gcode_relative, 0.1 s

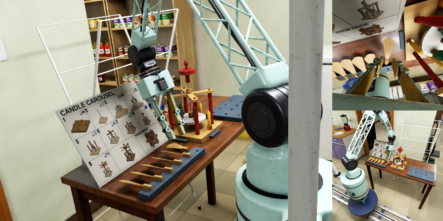R 446 -347 82, -37 14 -92, -55 -83 10, 36. Base. Camera -14 801 579, 37 -87 -31, -93 -36 -11

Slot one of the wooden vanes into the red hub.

G91 G1 X-1.9 Y1.4 Z-6.4 A0.0 B0.3 C0.8 S36.3
